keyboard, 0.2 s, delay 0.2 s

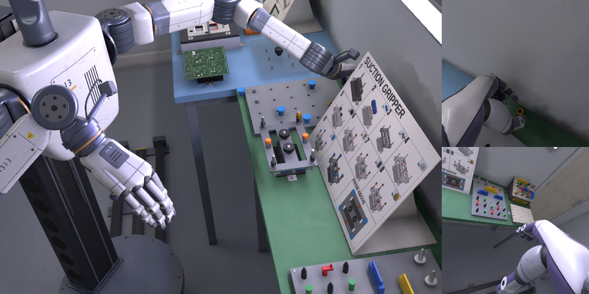R -203 625 605, 0 100 0, 89 0 -45, 96, tips 15 -12 123, 21 106 124, 4 106 125, -13 107 122, -28 104 102. L 341 891 1247, 41 87 -27, -55 1 -83, 16, tips 15 -25 124, 15 -69 125, 6 -43 74, -10 -40 66, -22 -39 59. Base. Camera 1754, -6 64 76, 100 10 0

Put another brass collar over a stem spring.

-
